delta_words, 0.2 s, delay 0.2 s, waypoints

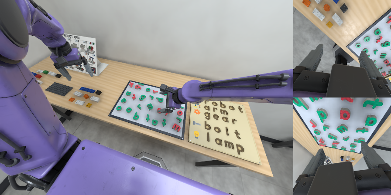R 83 453 299, -44 83 35, -14 32 -94, 94. L -337 334 382, 0 100 0, 96 0 28, 94. Base. Camera 603, 0 81 59, 100 0 0

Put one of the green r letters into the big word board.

R right 37 down 33 near 22 tipnear 13 cw 7 tipright 5 L right 0 B500500500
